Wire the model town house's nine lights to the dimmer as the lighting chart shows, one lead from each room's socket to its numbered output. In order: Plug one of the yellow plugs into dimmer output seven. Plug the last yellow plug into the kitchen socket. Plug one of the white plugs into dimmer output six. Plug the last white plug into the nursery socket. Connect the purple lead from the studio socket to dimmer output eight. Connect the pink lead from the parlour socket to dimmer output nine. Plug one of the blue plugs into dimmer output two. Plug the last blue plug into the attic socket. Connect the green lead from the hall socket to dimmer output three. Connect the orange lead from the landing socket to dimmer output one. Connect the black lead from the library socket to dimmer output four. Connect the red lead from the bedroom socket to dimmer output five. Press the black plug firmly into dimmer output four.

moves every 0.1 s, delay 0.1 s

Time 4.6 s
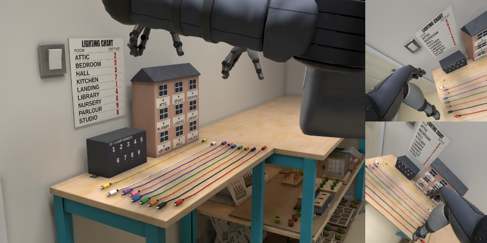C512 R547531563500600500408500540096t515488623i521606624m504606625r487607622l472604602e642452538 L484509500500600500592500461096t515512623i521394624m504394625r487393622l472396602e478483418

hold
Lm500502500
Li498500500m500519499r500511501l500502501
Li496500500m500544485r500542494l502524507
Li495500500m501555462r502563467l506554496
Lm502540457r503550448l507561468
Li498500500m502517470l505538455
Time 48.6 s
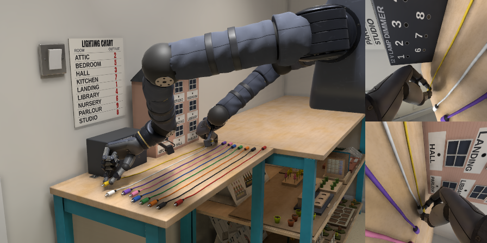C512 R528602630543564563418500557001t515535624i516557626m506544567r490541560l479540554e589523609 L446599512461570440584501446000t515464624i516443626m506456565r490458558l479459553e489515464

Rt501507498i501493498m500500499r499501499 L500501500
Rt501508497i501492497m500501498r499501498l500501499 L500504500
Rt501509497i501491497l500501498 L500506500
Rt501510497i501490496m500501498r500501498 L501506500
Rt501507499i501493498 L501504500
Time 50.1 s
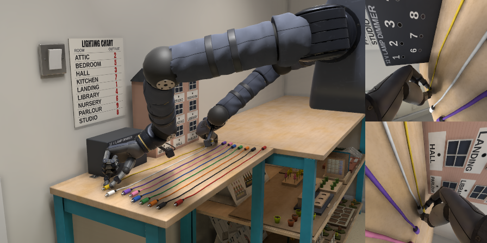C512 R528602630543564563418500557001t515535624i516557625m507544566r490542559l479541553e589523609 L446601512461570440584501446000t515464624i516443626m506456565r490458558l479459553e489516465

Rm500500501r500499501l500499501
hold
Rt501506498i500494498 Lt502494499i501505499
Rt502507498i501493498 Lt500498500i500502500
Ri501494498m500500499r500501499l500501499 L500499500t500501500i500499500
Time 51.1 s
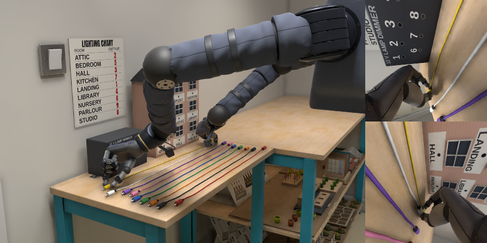C512 R528602630543564563418500557001t515534624i516557626m507544566r490541559l479540554e589523609 L446601512462569439584499446006t515469624i516439626m506456566r490458558l479459553e489516465

Rt502506498 L499499499497497502500m500502504l500502505
L499500498497496502500t500500501m500501504r500500503
L498501498497496502500r500500502l500501503
Rt501505499 L498501498m500500502r500500502
L499501499499499501500m500500502l500500502
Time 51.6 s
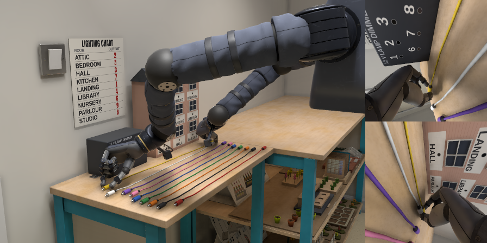C512 R528602630543564563418500557001t515535624i516557626m507544567r490541559l479540554e589523609 L446601511463565434587500451006t515469625i515437625m506458571r490459564l478461558e490518468

Rt501506499 L500502499r500500502
L500504499m500499502r500501502
L500503500r500501501
hold
Rt501505498 L500500500m500499501
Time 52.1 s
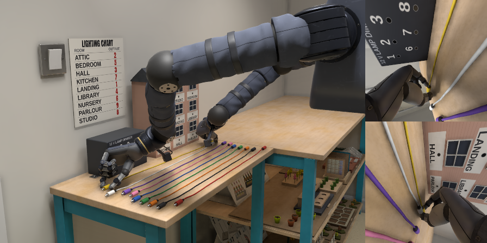C512 R528602630543564563418500557001t515535625i516557626m507544567r490541559l479540554e589523609 L445602511463564433588500452007t514469625i515437625m507457574r490460566l478461560e491519469

Li500501500
R500500500
hold
hold
Lt501500499
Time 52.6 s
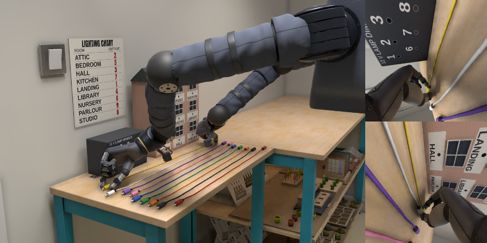C512 R528602630543564563418500557001t515535624i516557626m507544567r490541559l479540554e589523609 L445602511463564433588500452007t515469625i515437626m507456574r490460566l478461560e491519468

Lt501494500i501506500
hold
Li501507500
Lt500498499
Lt500495498i501507498m500500499r500500499l501500499
Lt501490497i502510496m500500497r500500497l501500497
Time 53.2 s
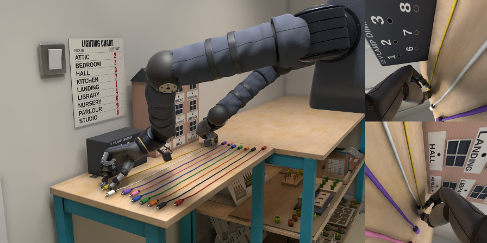C512 R528602630543564563418500557001t515535624i516557626m507544567r490541559l479540554e589523609 L445602511463564433588500452001t515465625i516441627m507456574r490460566l478461560e491519468

Lt501488496i502512495
Lm500500497r500500497l501500497
Lt501488496i502512496m500500497r500500497l500500497
Lm500500497r500500497
Lm500500497r500500497l500500498
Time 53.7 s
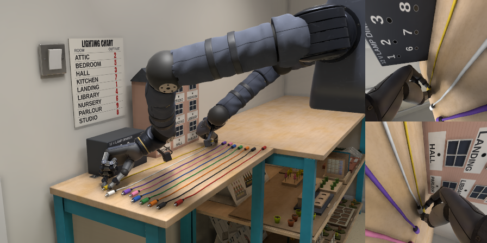C512 R528602630543564563418500557001t515535624i516557626m507544567r490541559l479540554e589523609 L445602511463564433588500452000t515464624i516442626m507456570r490460561l479461555e491519468

R500499500 L500499500m500500497r500500497l500499498
R500498501 L500498499
R500496501 L500495499500501500500t501490497i502510496m500500497r500499498l500499498
R501493500500499500500 L501492499t501494499i501507498m500500497
R501491500500498500500 L501491498499501500500t501495499i501506499m500500499r499498500l500499500
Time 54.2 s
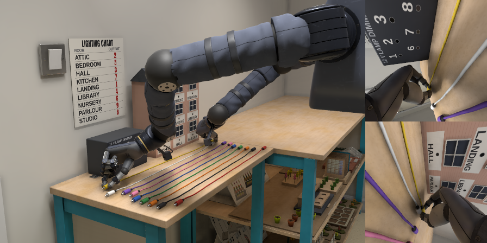C512 R528601630543564563417500557001t516535624i516557626m507544567r490541559l479540554e590523610 L445601510463565433587500451000t515464624i516442626m507456566r491460558l479460552e490518468

R500490501500498500500 L503491498m500500501l500500501
R499490501500498500500 L503491499500502500500t501494498i501506498r500499502
R499491499500498500500 L503491500m500500502l500500501
R498492497500498500500 L503492501500502500500
R498493495500498500500 L504493502500503500500
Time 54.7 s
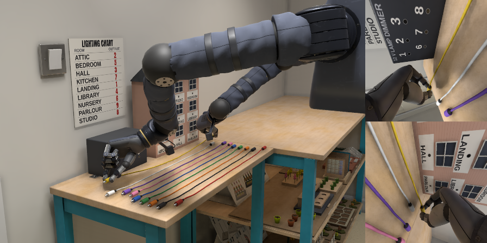C512 R528596630541564565415500553001t516535624i516557626m507544567r490541559l479540554e591519612 L447596510461564434586500449000t515465625i516442626m507456567r490458559l478459553e489515465

R497493494500496500500 L505494503500504500500
R496494492500494500500 L506495503500506500500
R496495490500493499500 L508496504500508499500
R497495487500491499500 L509495505500510499500
R497494486500488500500e504491504 L510495504500512500500e498491493
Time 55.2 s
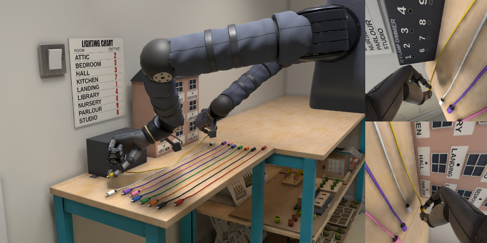C512 R526592625534564569410501544001t516535624i516557626m507544567r490541559l479540554e592517613 L450593512454565439579499439000t515464624i516442626m507456567r490458559l478459554e488512462

R496494486500486501500 L511495504500513500500
R495495485499486500500 L511495505500515500500e499499482
R495496484499485500500 L510495505500517500500
R494496483500483500500 L511495504500517500500t501493498
R494497482500483500500 L512495504500517500500t501494498
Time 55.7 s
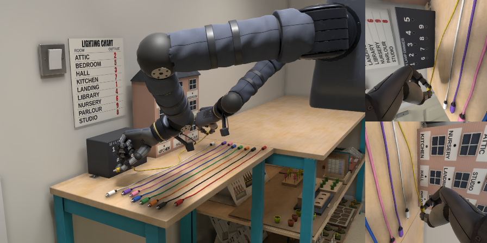C512 R522589617514564575402500518001t516535624i516557626m507544567r490541559l479540554e595513615 L455590515438564455559499419000t515464624i516442626m507456567r490458559l478459554e487509455

R494497483500483500500e504492504 L512496505500518500500e501502475
R495496483500483500500 L510495505501519500500
R495495483500483500500 L508496504501518500500t501493498
R495497483500483500500 L508497505500517500500t501494498
R494498484499483501500e504493503 L508499505500517499500e503502479
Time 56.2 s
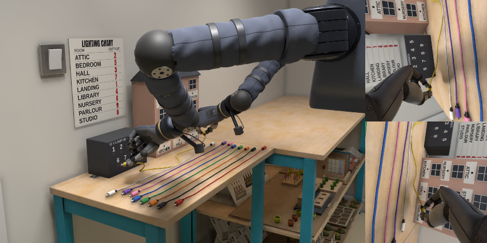C512 R518587607489564576401501485001t516535624i516557626m507544567r490541559l479540554e598509618 L460587519427564478528500404000t515464624i516442626m507456567r490458559l478459554e488508443

R493499485499484500500e505496503 L507499505500516499500
R492499486500486500500e509504503 L506499504500515500500e503501484
R492500488500487500500 L505499505501514500500
R493503489500487500500 L504502506500513500500
R491504489500487500500 L502503508500513500500
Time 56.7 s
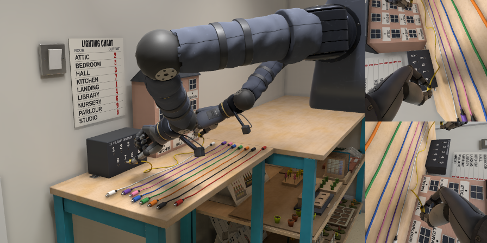C512 R513587599468564570410501457001t516535624i516557626m507544567r490541559l479540554e601509619 L464587523424565501499500400000t516464624i516442626m507456567r490458559l478459554e489508434

R489506489499486500500 L501504509501514500500
R487506488499486500500 L501506510501514499500l501501501
R486505489500487500500t500506499 L500507511500513499500t500494499
R486505489500487500500t500505499 L499507512500512500500
R486506490499488500500 L499507512500512500500
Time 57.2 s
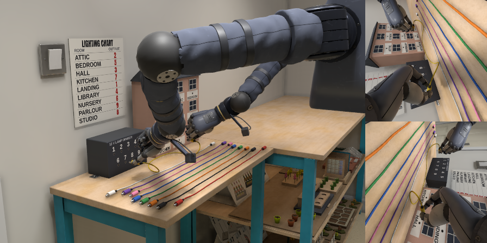C512 R506590592451564559423501436001t516535624i516557626m507544567r490541559l479540554e599510619 L464590529426565520474500404000t515465624i516442626m507456567r490458560l479460554e490509433

R485506492499489501500l500500501 L499508512500512500500
R486506493500490501500 L499507511501510500500
R488505494500491500500 L498506510500508500500
R489504495500493500500 L497504509500507500500
R489503496500494500500 L497503508500506500500
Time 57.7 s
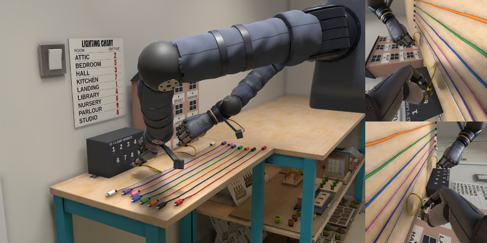C512 R498593588441564548437500422001t515535624i516557626m507544567r490541560l479540554e597513616 L464594536431565534456500410000t515464625i516442626m507456567r490458560l479460554e490513435

R490502496500495500500 L497502507500505499500
R490502497500496500500 L496502507501504500500
R491502497500496500500 L496502506501504500500
R492502497500497500500 L497502505500504500500
R493501499499498500500 L497500505
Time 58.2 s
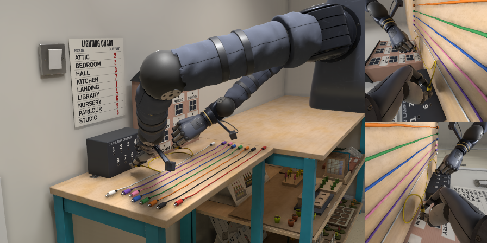C512 R492595586437564543444501417001t515535624i516557626m507544567r490541560l479540554e593515614 L462595540435565540448500415000t515464625i516442626m507456567r490458560l479460554e491518436

R495501500499498501500 L499501505500501500500
R497500501 L499500504500501500500
hold
hold
hold
hold
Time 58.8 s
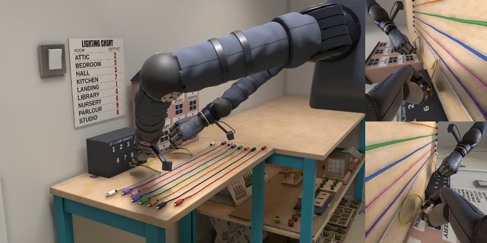C512 R490595586435564541446499416001t515535624i516557626m507544567r490541560l479540554e593517613 L461596542436565541446500416000t515464625i516442626m507456567r490458560l479460554e491519438

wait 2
L499499500501499501500t502494498
L498499500501498502500
L497500500501498503500
L498500501502498503500
L498500501
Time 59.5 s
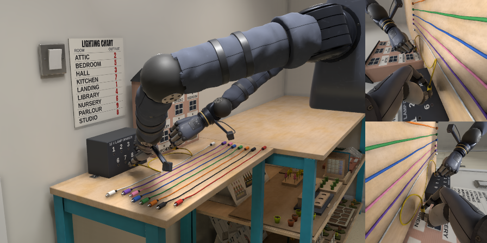C512 R490595586435564541446499416001t515535624i516557626m507544567r490541560l479540554e593517613 L460595542433562541448500415000t516464624i516442626m507456567r490458560l479460554e491520437

L498499502
L498500502
R500500500 L497500502
hold
L498499500
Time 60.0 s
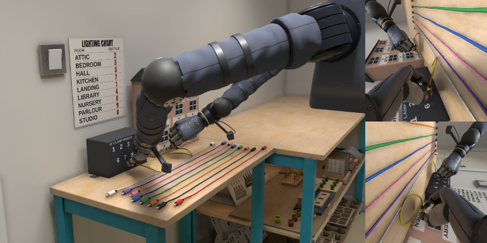C512 R490595586435564541446499416001t515535624i516557626m507544567r490541560l479540554e593517613 L459595543432561541449500414000t516464624i516442626m507456567r490458560l479460554e491521438

L498499501
L497499502
L497500502
L497501502t499494499
L497501501t499493498i501507498
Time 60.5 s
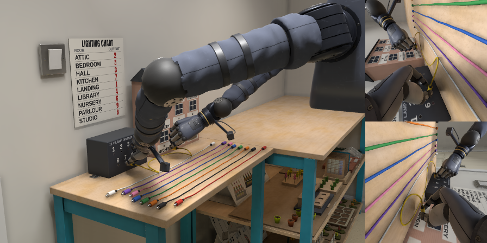C512 R490595586435564541446499416001t515535624i516557626m507544567r490541560l479540554e593517613 L458595544432561541449500414000t517464624i516442626m507456567r490458560l479460554e491522438

L500500500t499491498i501508498m500500499r499500499l500499499
Lt500491497i501509497m500500498r499500498l500499498
hold
Lm500499498
Lr500499499l500499499
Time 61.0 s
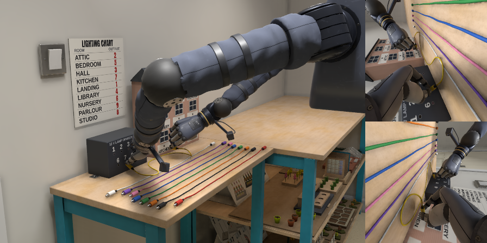C512 R490595586435564541446499416001t515535624i516557626m507544567r490541560l479540554e593517613 L457595544432561541449500414000t516459623i517448624m507456565r490458558l479459553e491522438

Lr500499499
Lt500497499i500503499
Lt500499500i500501500m500501501r500500501l501501501
L500500499500501500500t500510501i499489501m499501510r500503509l501503508
L500500499500503500500m499501510
L500500499500506500500t500509501i499491501
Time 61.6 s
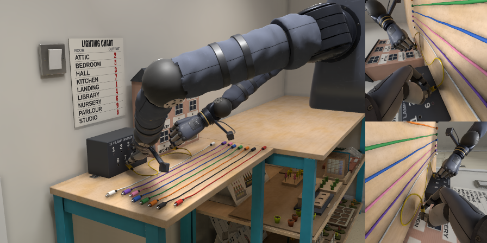C512 R490595586435564541446499416001t515535624i516557626m507544567r490541560l479540554e593517613 L457595544433561542448500415000t515464624i516443625m506456570r490460562l479461557e491522438

L500499499500507500500
L501500498500506501500
L500501498501505501500
L500502498501504501500
L501503498501503501500
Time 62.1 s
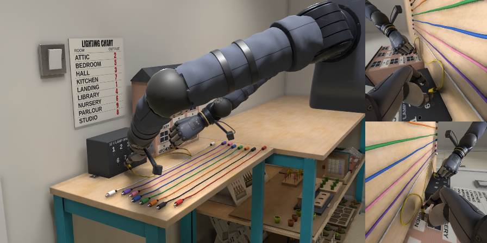C512 R490595586435564541446499416001t515535624i516557626m507544567r490541560l479540554e593517613 L458596543437560549439500421008t515470624i516437626m506456574r490460566l479461560e493527435

L501504498502503502500
L500505498502503502500
L500505498502502502500
L501504499502501502500
L502504498501501501500
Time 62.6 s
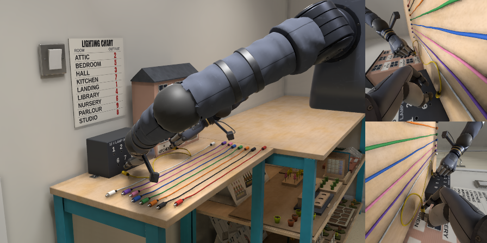C512 R490595586435564541446499416001t515535624i516557626m507544567r490541560l479540554e593517613 L458598542437556554435500424009t515470624i516437626m506456574r490460566l479461560e497533433

L501503499500501501500
hold
hold
L500500500501500500500
hold
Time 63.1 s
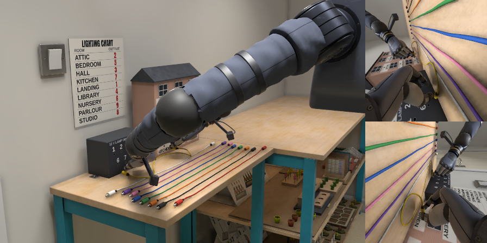C512 R490595586435564541446499416001t515535624i516557626m507544567r490541560l479540554e593517613 L458599542437555555434500425009t515470624i516437626m506456574r490460566l479461560e498536432

hold
hold
R499500501t501507498m500500501
R497499502501500501500t502511496i502490497m500500499r500501499l500501499
R496499502t502512496m500500498r500501498l500501498
R495500502501500502500i501489496m500500497
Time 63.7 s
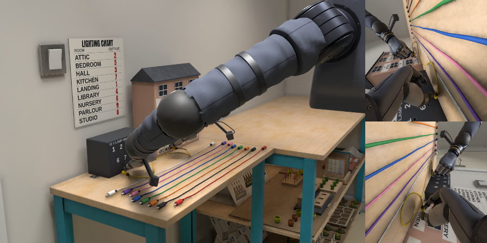C512 R489595586435564541446500416000t516536624i516557626m507544567r490542559l478540554e593518613 L458599542437555555434500425009t515470624i516437626m506456574r490460566l479461560e499536432

R495499502i501488496m500500497r500501498l500501498
R496499502501500502500m500501498r500501498
R497499502
R498500502
hold
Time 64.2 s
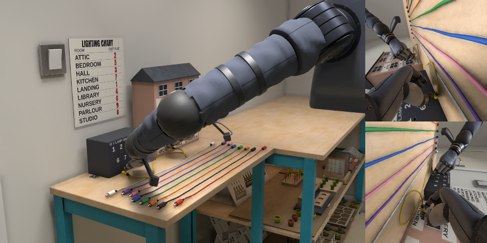C512 R487595587433561542446499416000t516536624i516557626m507545563r490543556l478542551e593520613 L458599542437555555434500425009t515470624i516437626m506456574r490460566l479461560e499536432

hold
R500500500
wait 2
R500499501500497500500
R500499503500495500500
R499499504500496500500
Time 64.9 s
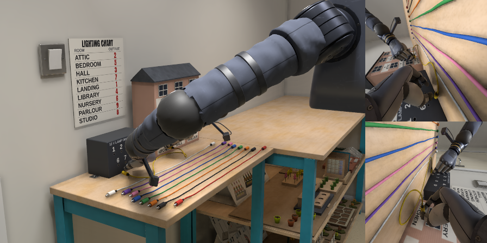C512 R486594588432561541448499415000t516536624i516557626m507545563r490543556l478542551e593521613 L458599542437555555434500425009t515470624i516437626m506456574r490460566l479461560e499536432

R498499503
hold
Rt500507498i502492497m500500499l500500499
Rt500510497i502489496
Rt499499502i500500501m499498511r500497510l501497508
